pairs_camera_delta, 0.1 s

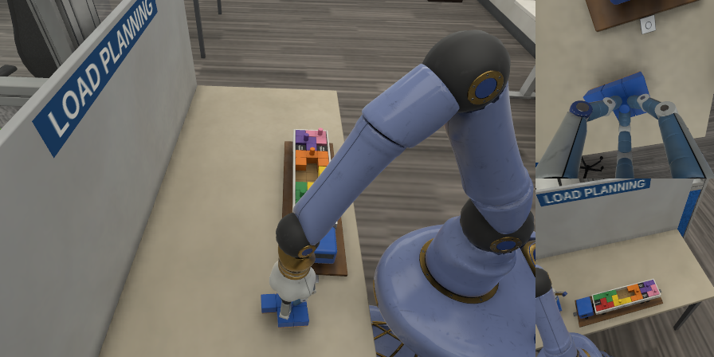R 47 267 750, -1 70 72, 68 54 -51, 11, tips 0 -13 146, 11 6 146, -12 7 146. Base. Camera 803, 1 -69 -72

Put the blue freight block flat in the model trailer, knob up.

position x=+0 y=-8 z=-9 rotation rx=+0.0 ry=+0.1 rz=-0.1 grip=-11 thumb thumb_x=+0 thumb_y=+14 thumb_z=-7 index index_x=-17 index_y=-10 index_z=-11 middle middle_x=+18 middle_y=-10 middle_z=-11
